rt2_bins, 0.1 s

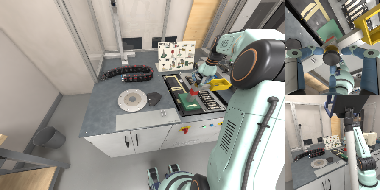R 483 -253 1070, 0 0 -100, -90 -44 0, 51, tips 0 -34 135, 29 17 134, -29 17 134. Base. Camera 52 199 1497, 66 -10 -74, -14 -99 0

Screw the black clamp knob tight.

0 128 128 128 128 128 169 162 128 128 128 128 128 128 128 128 128 128 128 128
